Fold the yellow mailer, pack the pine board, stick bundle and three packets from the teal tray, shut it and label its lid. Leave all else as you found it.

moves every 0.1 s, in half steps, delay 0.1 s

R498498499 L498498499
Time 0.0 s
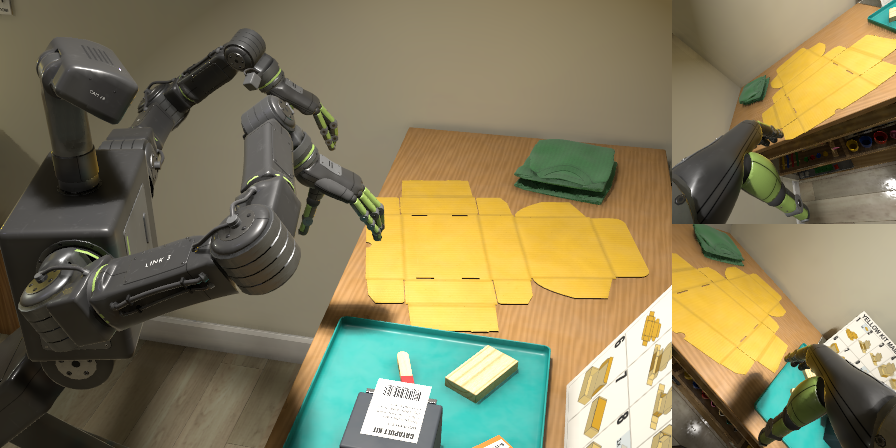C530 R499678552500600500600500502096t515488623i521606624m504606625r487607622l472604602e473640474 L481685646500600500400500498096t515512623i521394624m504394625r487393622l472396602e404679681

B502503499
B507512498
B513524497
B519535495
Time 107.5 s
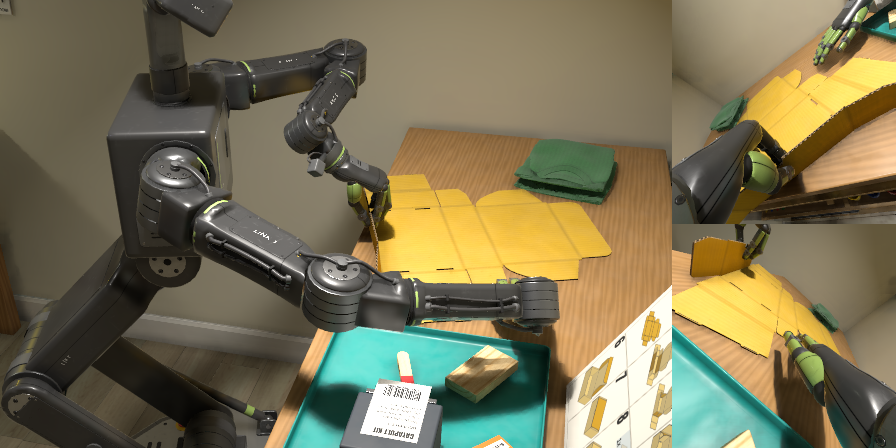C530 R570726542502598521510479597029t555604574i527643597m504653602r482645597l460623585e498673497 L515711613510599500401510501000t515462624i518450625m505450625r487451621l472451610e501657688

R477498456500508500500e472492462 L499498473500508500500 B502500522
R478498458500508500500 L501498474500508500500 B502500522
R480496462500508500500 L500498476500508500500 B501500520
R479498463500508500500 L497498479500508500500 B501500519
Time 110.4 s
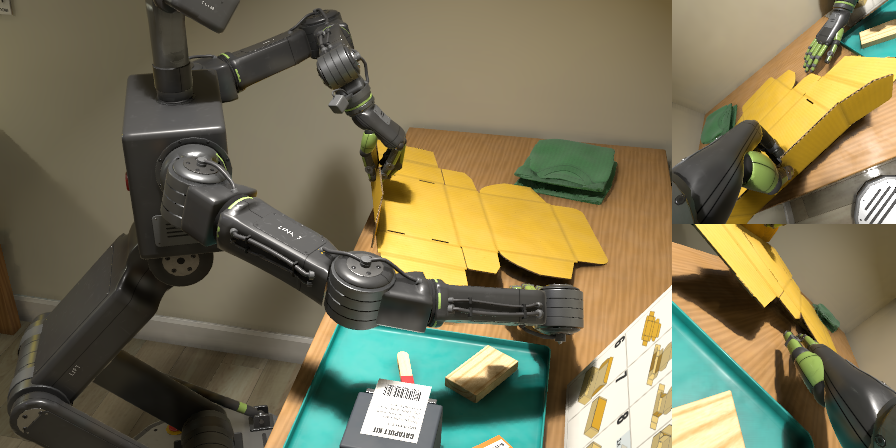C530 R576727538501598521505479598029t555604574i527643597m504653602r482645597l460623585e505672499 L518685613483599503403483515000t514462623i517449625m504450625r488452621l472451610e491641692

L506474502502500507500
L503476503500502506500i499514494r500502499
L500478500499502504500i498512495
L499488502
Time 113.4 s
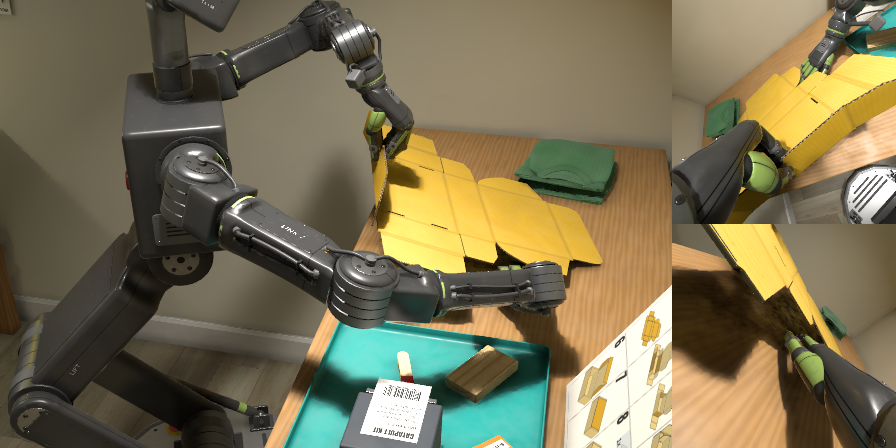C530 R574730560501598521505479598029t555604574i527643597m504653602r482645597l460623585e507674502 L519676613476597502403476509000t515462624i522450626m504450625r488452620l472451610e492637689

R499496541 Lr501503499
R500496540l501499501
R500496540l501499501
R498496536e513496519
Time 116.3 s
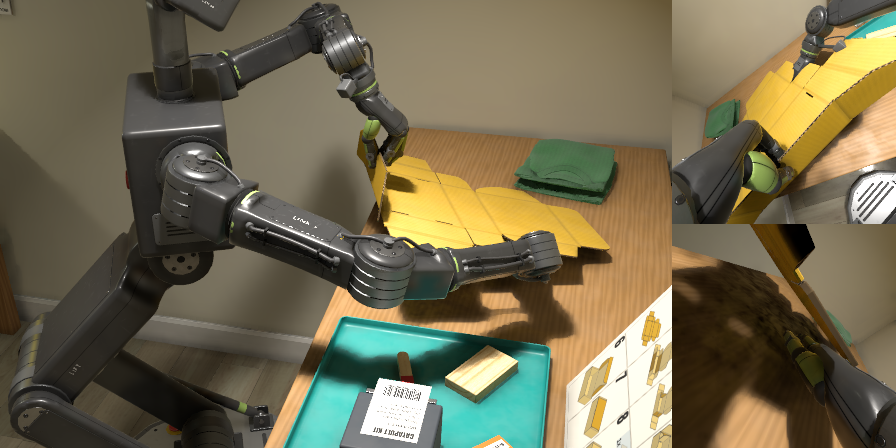C530 R577730580501598521505479598029t555604574i527643597m504653602r482645597l460623585e513674514 L517682614482598502402482510000t514463624i517450625m504451625r488453621l472451610e491639691

L490528499498502490500
Rl500501499 L490532502499502489500
L490534502501502490500t499477490i498513494
L492536501501502490500e500514506
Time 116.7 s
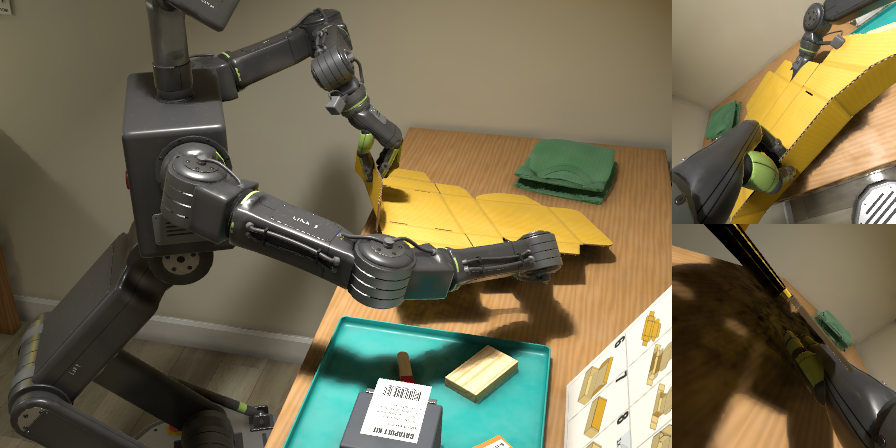C530 R577730580501598521505479598029t555604574i527643597m504653602r482645597l460623586e513674514 L516689614490599501401489511000t516463624i523450626m504452624r488454620l472451610e491643693

Rl500502498 L494538500498502490500e499516507
L493536502498500490500
R499496502 L493536502498500490500
L493534502499502492500
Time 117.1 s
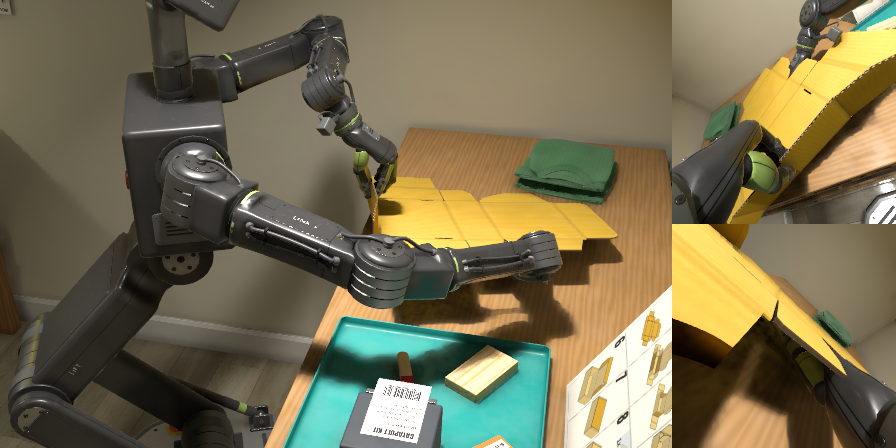C530 R577730580501598521505479598029t555604574i527643597m504653602r482645597l460624584e513674514 L515698613497600500401497512000t516463624i522449626m504451624r488454620l472451610e491647694

L492532501499502492500
L493530499498500490500
L494528500499500492500
L493524502499500492500
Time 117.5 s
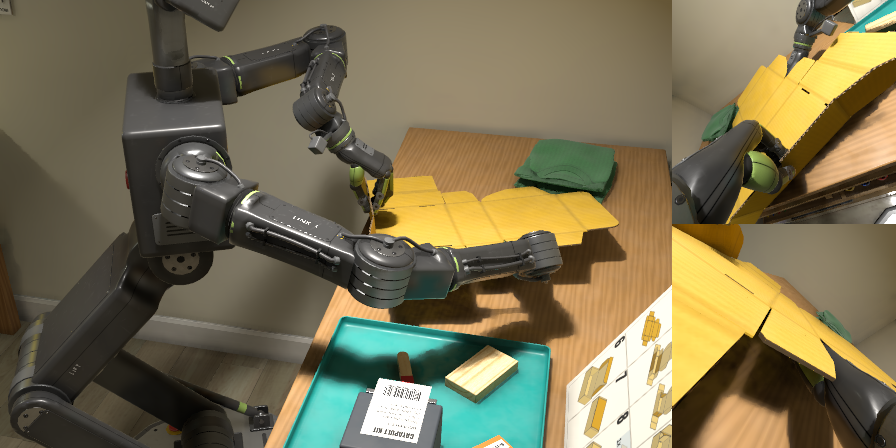C530 R577730580501598521505479598029t555604574i527643597m504653602r482645597l460624584e513674514 L515706613505600500401505513000t516463624i522449626m504452624r489454620l472451610e492652694

L493520502499500492500
L493518502500500494500i498514494m500503498
L494514500500500494500
L496512502498500496500
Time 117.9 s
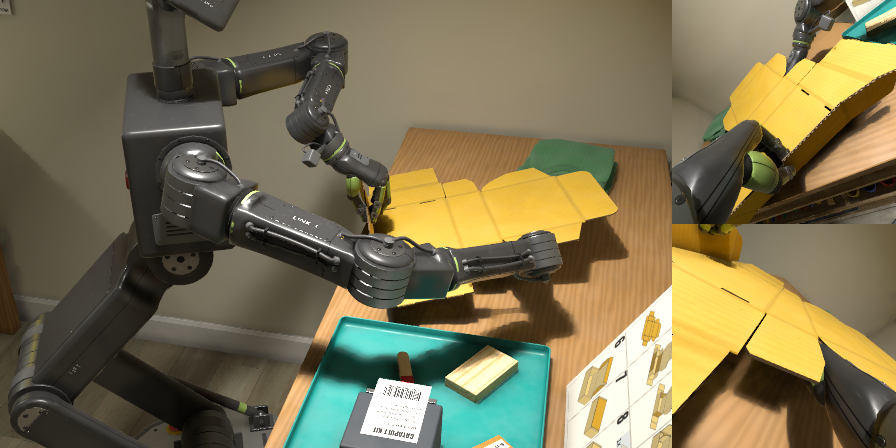C530 R577730580501598521505479598029t555604574i527643597m504653602r482645597l460624584e513674514 L514709613510600499401510513000t517463624i524449626m504452623r489454620l472451610e492656693

hold
L499500502
hold
hold
L504500501500500503500t498488496i497507497m500501500
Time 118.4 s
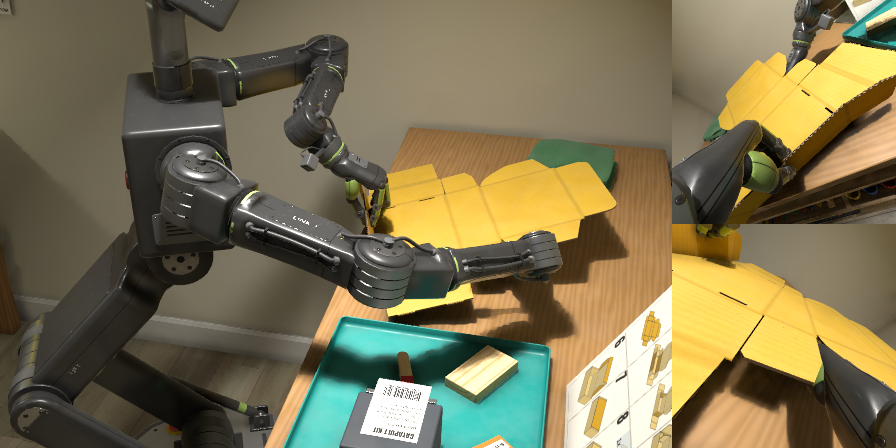C530 R577730580501598521505479598029t555604574i527643597m504653602r482645597l460624584e513674514 L514710613510600499401510512000t517463624i525449626m504452623r489454620l472451610e492656693

L514500502500498506500t500499500i499500500m500501500r500501500
Rt499501500 L527498502499496510500t500502500i501498500m500498500r500498500l500498500e499490502
L534496503500496513500t500500499i501499500m500499500r500499500l500499500
Rt501500500 L536496504501496511500t500501499i501497500m500497500r500497500l500497500
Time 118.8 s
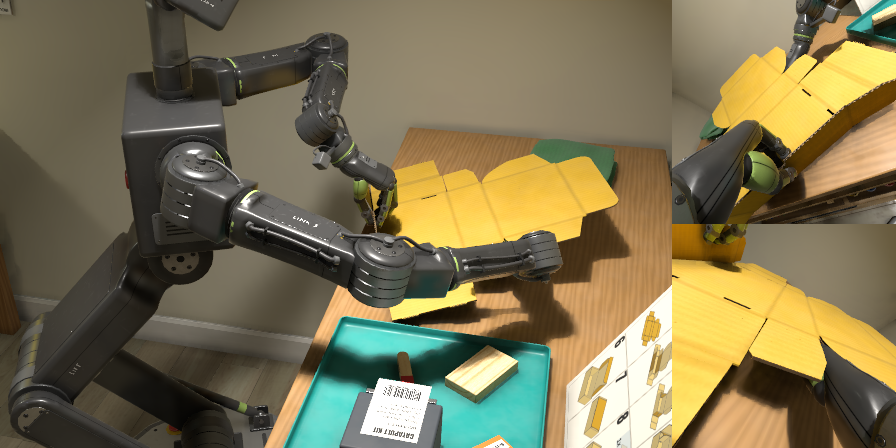C530 R577730580501598521505479598029t555604574i527643597m504653602r482645597l460624584e513674514 L519710614503600500401503510003t516467625i525448626m504451624r489453620l472450609e492655693

L533496502501496511500t500498499i500499500m500499500r500499500l500499500
L527496499499496510500t500510499i501482501m500489500r500482501l500480500
Rt499500500 L521498500499498507500t500524499i502473500m500478501r500471502l500473500
Rt499500500 L510502501t500539498i499471500m500464502r500466502l499468500
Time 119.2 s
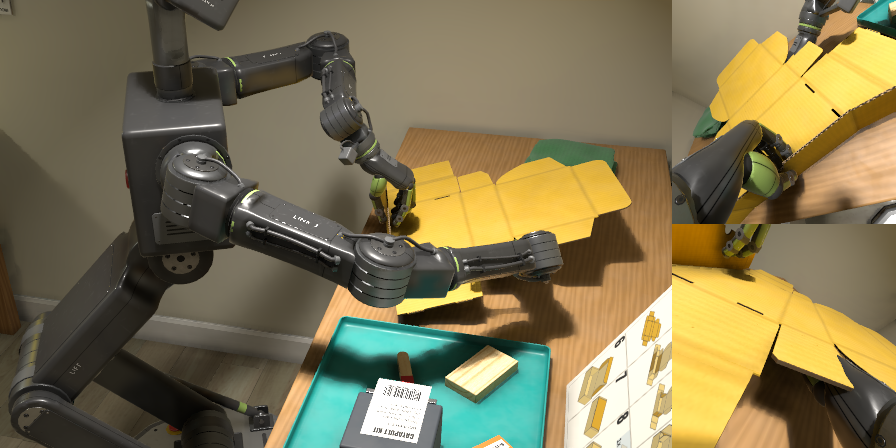C530 R577730580501598521505479598029t555604574i527643597m504653602r482645597l460624584e513674514 L526710614495600500400495507037t516483624i526428626m504434624r488431622l472428610e493655692

L500506503502500501500t500536498i497469499m500463502r500466501l499470496
L497510503t499518500i496476499r499479500l500479495
L497514500t499503501i496481498m500486500r499485499l502488496
L497516500t499496501i496489497m500495499l501495498
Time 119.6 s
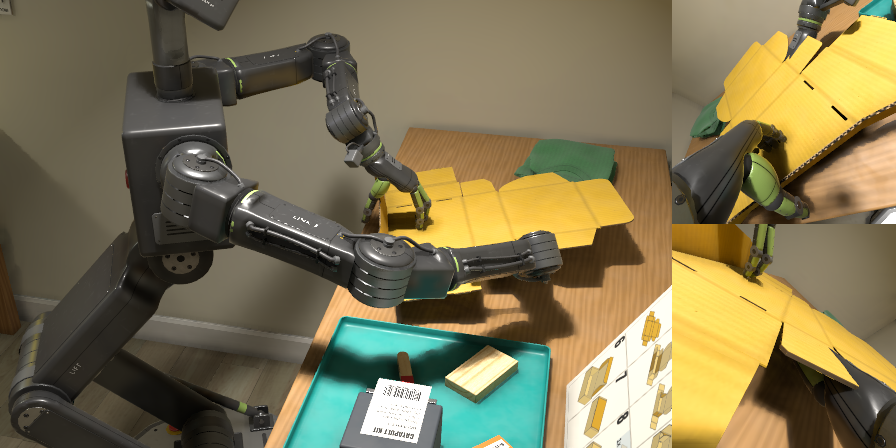C530 R577730580501598521505479598029t555604574i527643597m504653602r482645597l460624584e513674514 L526713614494600501400494507093t515508624i521398625m504402626r488403622l472401605e493656692

L499518502i497493498l501498499
L499520502i499501500m500498499r500498500
L497522503i501504501
L496526502i501505501
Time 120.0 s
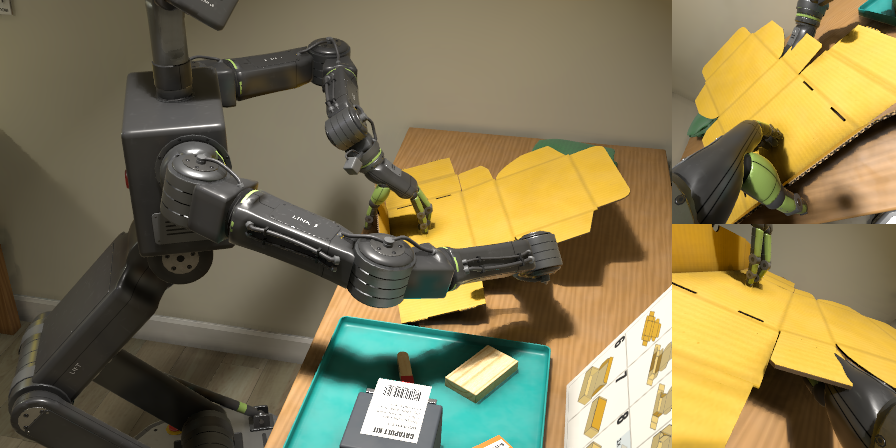C530 R577730580501598521505479598029t555604574i527643597m504653602r482645597l460624584e513674514 L526715613497600500400497507092t515506624i520396624m503403624r487400622l472400605e493658692

L495528503i501506501m501497500
L493530502i502507502m501496501
L495532503e501508498
Li502508502m501495502
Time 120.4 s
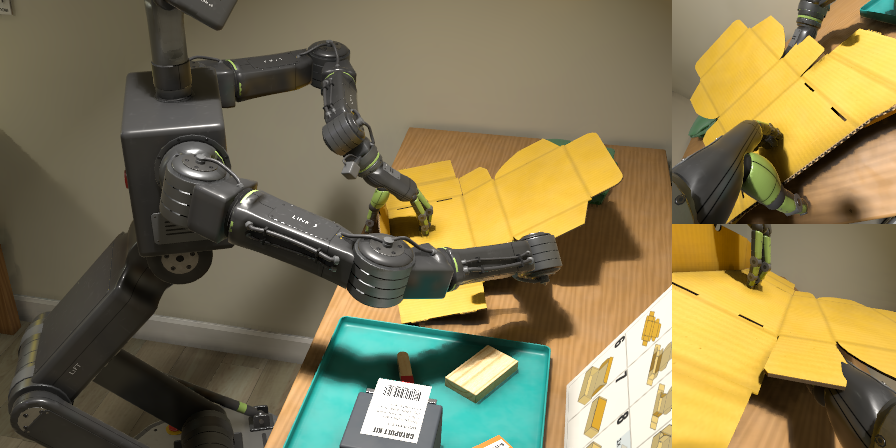C530 R577731580501598521505479598029t555604574i527643597m504653602r482645597l460624584e513675514 L527717614499600500400499507091t515506624i520397624m504403624r487400622l472400605e493659692

Li502509502
Rt499501500 Lm501494502
Li501508502m501493502
Rt501500500 L490522502t500499500i500509502r500501500l500501501
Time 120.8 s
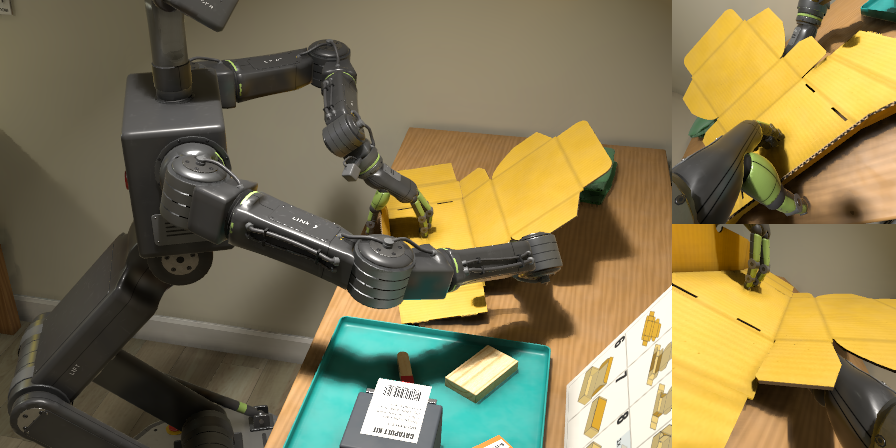C530 R577731580501598521505479598029t555604574i527643597m504653602r482645597l460624584e513675514 L527717614499600500400499507089t515506624i522402626m504403624r487400622l472400605e493659691

Rt501500500 L490514502501500508500m501493502
Rt501499500 L490504502500500506500i499503501m500498502r500503500l500502501
Rt499500500 L490492502500500503500t500494501m500503501
Rt501500500 L490482502498502499500t500489502i499500500m500506500r500507500l500505502
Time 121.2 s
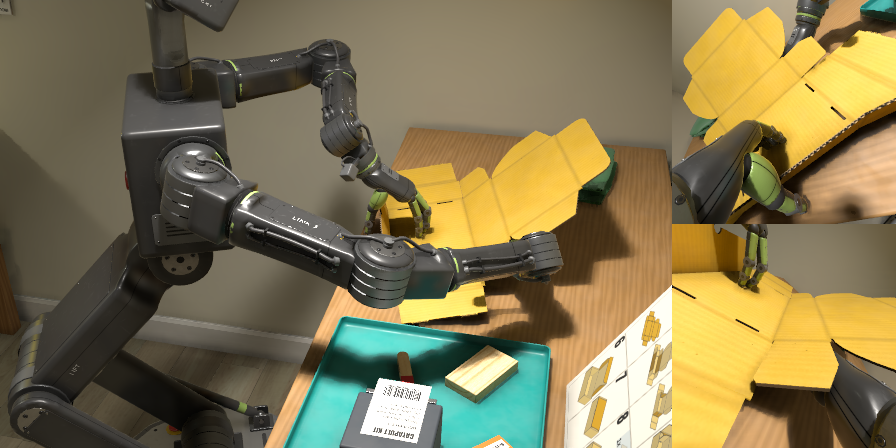C530 R577730580500598522505478598029t555604574i527643597m504653602r482645597l460624584e513674514 L526715614500600501400500507083t515502625i521406627m504403626r487403622l472402606e493658691

L489478501498502493500t500481502i499506501m500507500
L486478501498500487500t500483501i500507500m500506499
Rt499500500 L482482500499500480500t501480499i500509500m500506499
Rt499500500 L477488502500500476500t501489499m500505500r500502500l500501501
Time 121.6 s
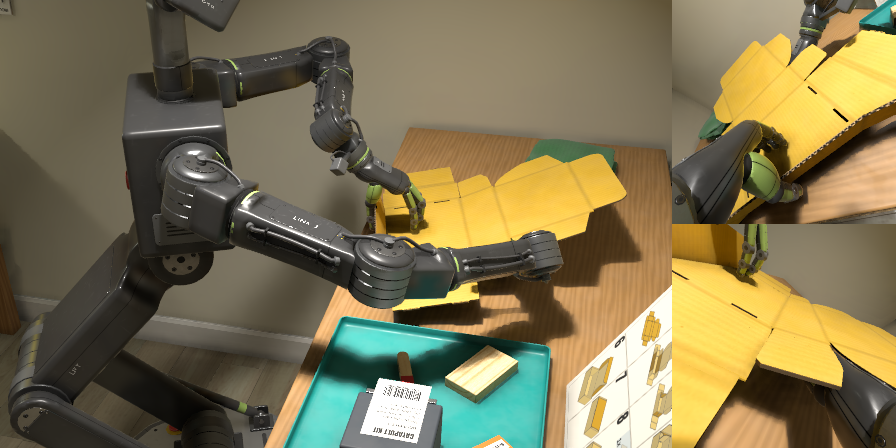C530 R577730580501598521505479598029t555604574i527643597m504653602r482645597l460624584e513674514 L523712614513599499401513507052t516480626i521415627m504411625r487408622l472407607e493657692

L476494500500500476500t501490498i500507499m500507500r500506500l500505502
L479496500499500480500t501483494i500517497m500516499r500516500l500516502
L486498501t499499499i500500498m500509500r500509500l500514501e503500497
Li500507499m500512500r500512500l500511500
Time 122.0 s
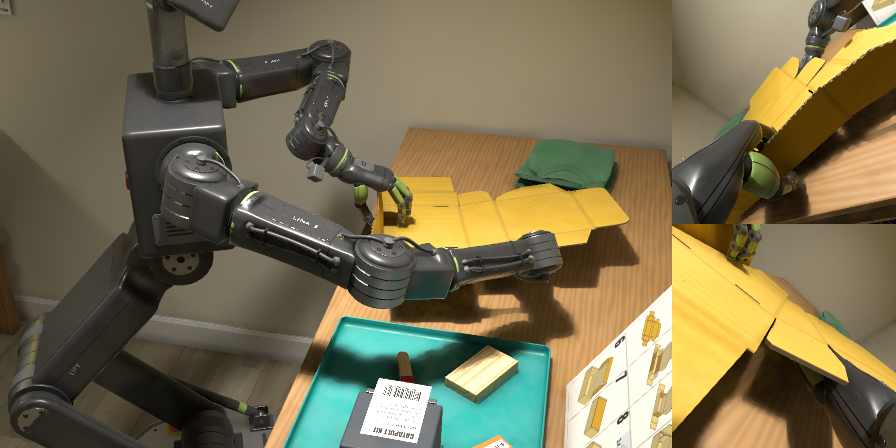C530 R577730580501598521505479598029t555604574i527643597m504653602r482645597l460624584e513674514 L520711613524597498403524507028t516468622i521427625m504424625r487420622l473421610e493659692

L497498500500500500500t499505501i500502500m500499500r500509500l500507499
Lt500492498i500510499m500500499
Lt500499500i500504500m500504500r500506500l500504500
Lt500500501i500503501m500504501r500506500l500505500
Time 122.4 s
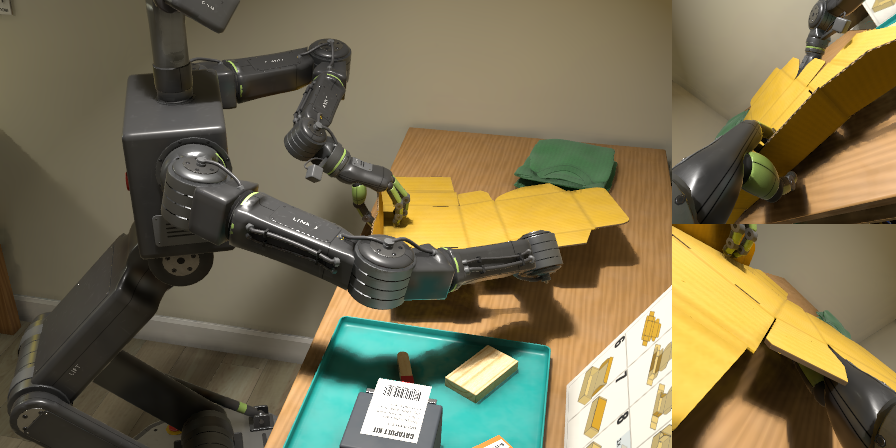C530 R577730580501598521505479598029t555604574i527643597m504653602r482645597l460624584e513675514 L520711613524597498403524507025t515469623i521431625m504426624r487429622l473427609e493658691

Lt500502502i500502501r500506500l500505500
Li500504500m500504500r500506500l500505500
Lt500497500i500506500m500505500r500506500l500505500
Lt500496500i500505500m500505500r500506500l500505500
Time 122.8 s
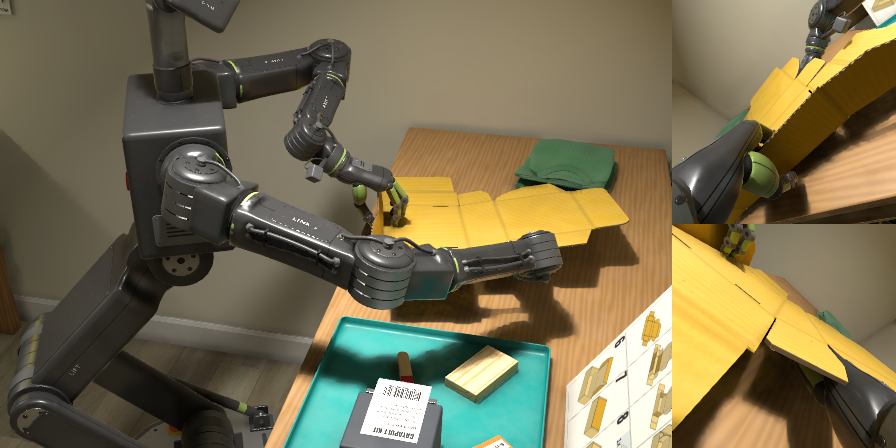C530 R577730580501598521505479598029t555604574i527643597m504653602r482645597l460624584e513675514 L520711613524597498403524507021t515470624i521436626m504433625r487438622l472435609e493658691

Lt500496500i500505500m500505500r500506500l500505500
Lt500496500i500506500m500505500r500506500l500505500
Lt500496500i500506500m500505500r500506500l500505500
Lt500496500i500506500m500505500r500506499l500505500
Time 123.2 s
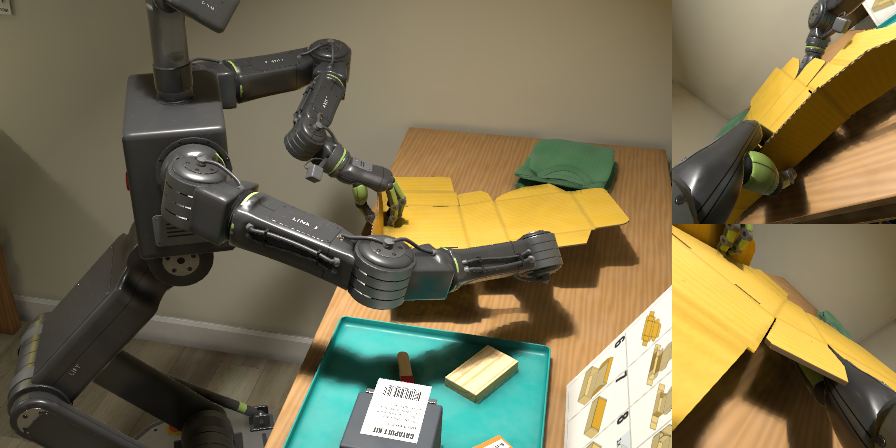C530 R577730580501598521505479598029t555604574i527643597m504653602r482645597l460624584e513675514 L520711613524597498403524507011t515466624i521442626m504438625r487444622l472440609e493658691

Lt500496500i500506500m500505500r500505499l500505500
Lt499500500i500506500m500505500l500505500
Lt500501500m500505500l500504500
Lm500505500
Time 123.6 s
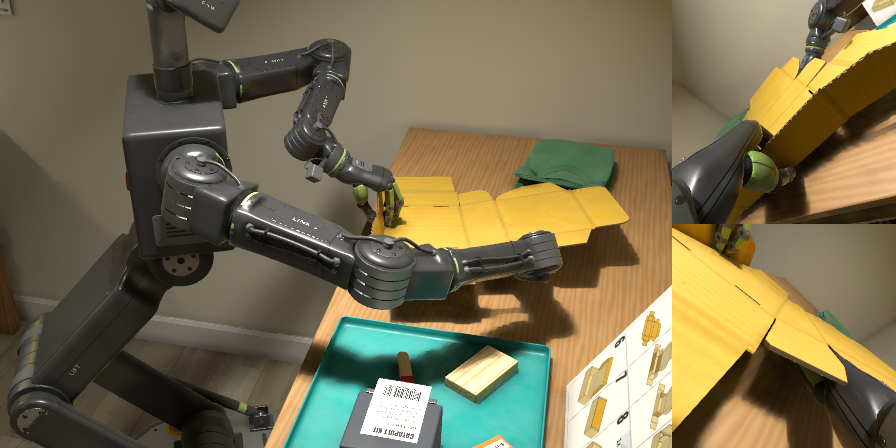C530 R577730580501598521505479598029t555604574i527643597m504653602r482645597l460624584e513675514 L520711613524597498403524507004t515465625i521448626m504444626r487449621l472446609e493658691

Lm500505500
Lt500491498i500506498m500501499r500504500l500504500
Lt501481494i499511496m500502498
L494498500t503473489i499515493m500504497
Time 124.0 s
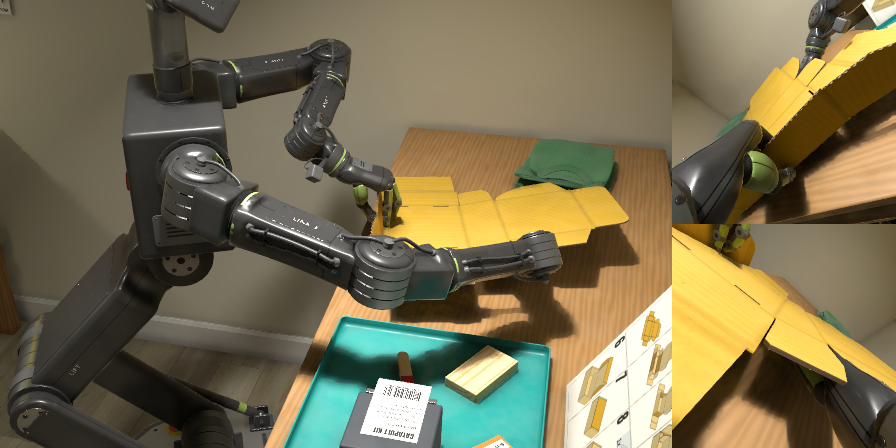C530 R577730580501598521505479598029t555604574i527643597m504653602r482645597l460624584e513675514 L520711613524597499403524507000t515463625i521450626m504448624r487451622l472450609e493658691

L490498502i499515493r501504498
L487500502t503474489i498517493m500504498r501505497
L485500503
L482498500500498500500
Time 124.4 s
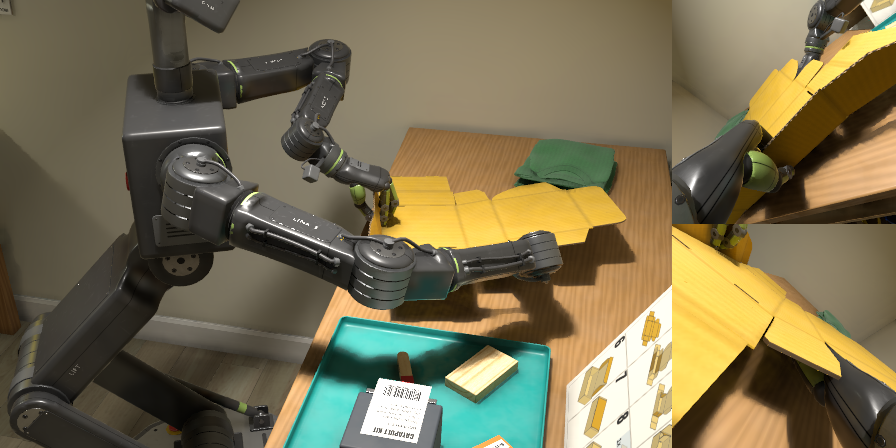C530 R577730580501598521505479598029t555604574i527643597m504653602r482645597l460624584e513675514 L518711614524597499403524507000t515462624i521450626m504450623r487452621l472451609e493659691

L479496500
L479496500
L482498500
L482498500500498500500
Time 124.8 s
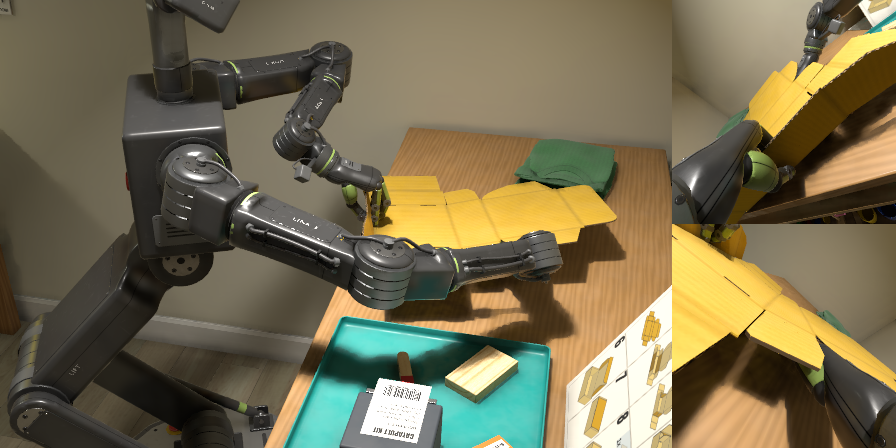C530 R577730580501598521505479598029t555604574i527643597m504653602r482645597l460624584e513675514 L514711613524597499403524506000t516462624i521450626m504450623r487452621l472451609e494660690

L485498503
L487496502
L489498501
L492498501
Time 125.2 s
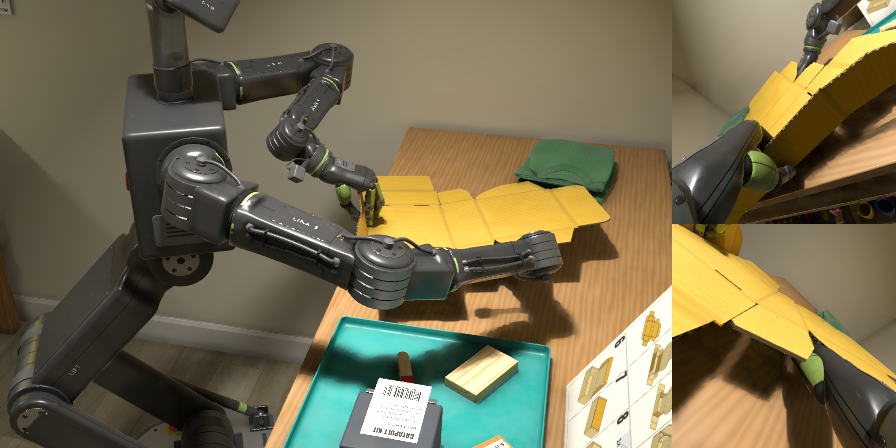C530 R577730580501598521505479598029t555604574i527643597m504653602r482645597l460624584e513675514 L511711614524597499403524505000t516462624i521450626m504450623r487452621l472451609e495660689

hold
hold
hold
L503500500
L507504501
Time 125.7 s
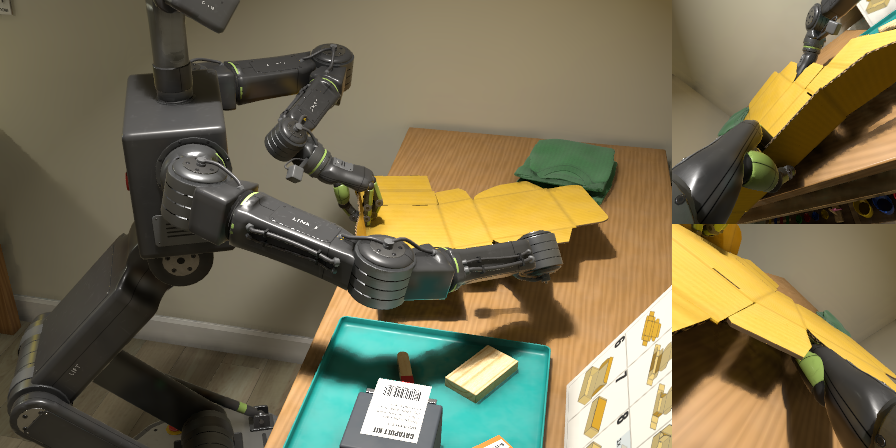C530 R577730580501598521505479598029t555604574i527643597m504653602r482645597l460624584e513675514 L511711613524597499403524505000t516462624i521450626m504450623r487452621l472451609e495660689

L511508502t501474489m501502499e497498503
L513510503
L511510502
L507508504t501480493i499513495r501502499
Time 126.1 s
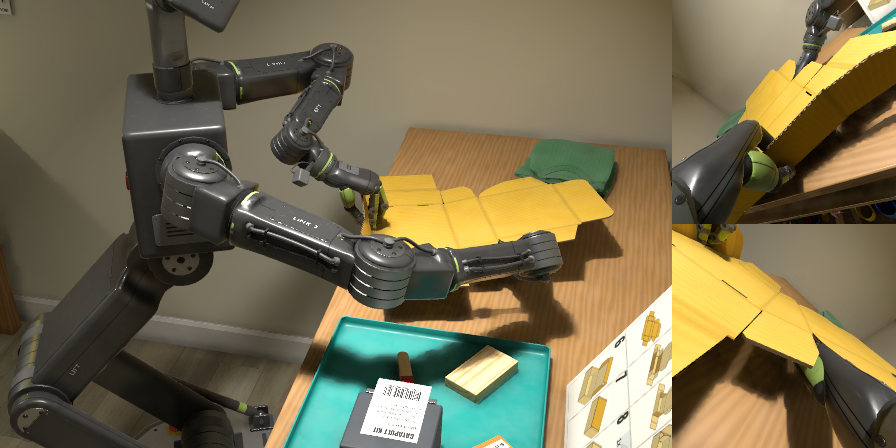C530 R577730580501598521505479598029t555604574i527643597m504653602r482645597l460624584e513674514 L515714614524597499403524505000t516462624i521450626m505450623r487452621l472451609e494661690

L503504503t500493498i500504499m500501500r500501500
Lt500501500i499499500m500499500r500499500l500499500
Lt500503499i499495501m500496500r499496500l500496500
Lt500504499i500495500m500494500r500497499l500495500
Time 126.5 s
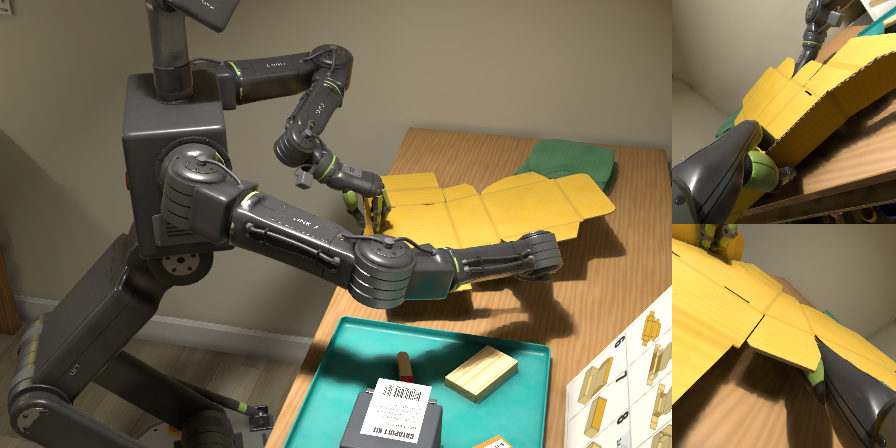C530 R577730580501598521505479598029t555604574i527643597m504653602r482645597l460624584e513674514 L515714614524597499403524505002t516465625i521448626m505449623r487451621l472449609e494661690

Lt499515499i500479499m500485501r499483501l499478500
Lt499513500i499484500r500486501l500482500
Lt499507500i499488499m499488501r501489500
Lr501492500l501495500
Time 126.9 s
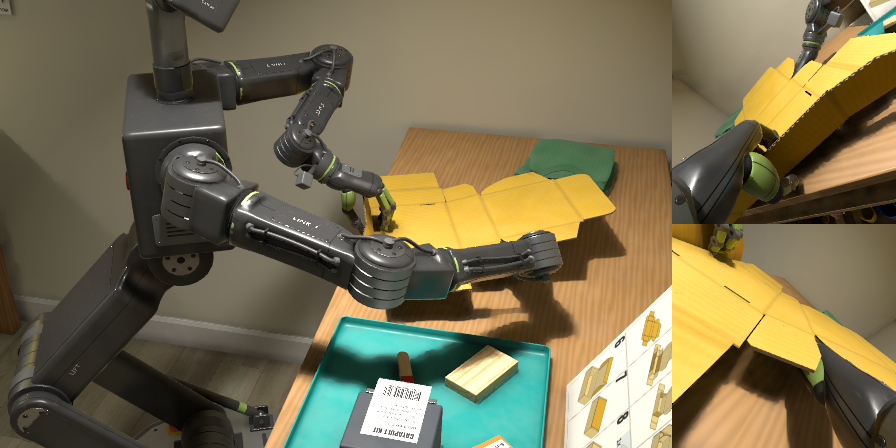C530 R577730580501598521505479598029t555604574i527643597m504653602r482645597l460624584e513674514 L515714614524597499403524505030t515478624i521431626m504434624r487436621l472430609e494661690

hold
Lt500499500l500499500
hold
hold
L492478501t500501500m500499500r500498500l500499500
